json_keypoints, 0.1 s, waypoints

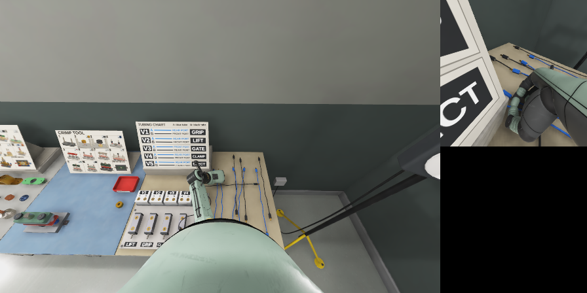R 625 28 -1, 37 7 -93, 18 -98 0, 0, tips 23 46 129, 26 61 131, 8 54 75, -13 51 67. Base. Head 0 49. Camera 108 0 903, 66 0 -75, 0 -100 0
{"arm": {"points": [580.8, 19.8, 110.3, 623.0, 37.6, -1.0, 626.6, 17.9, -1.0], "thumb": [23.5, 46.3, 129.0], "index": [26.1, 61.4, 130.6], "middle": [8.4, 53.5, 75.3], "ring": [-13.4, 50.8, 67.2]}, "base": [0.0, 0.0, 0.000], "head": [0.001, 0.851]}

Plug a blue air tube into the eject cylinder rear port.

{"arm": {"points": [580.1, 19.8, 120.3, 621.9, 38.1, 8.9, 625.7, 17.4, 8.9], "thumb": [24.1, 57.1, 123.2], "index": [27.4, 51.0, 124.0], "middle": [8.3, 52.7, 75.7], "ring": [-13.4, 50.6, 67.8]}, "base": [-0.1, 0.0, 0.000]}
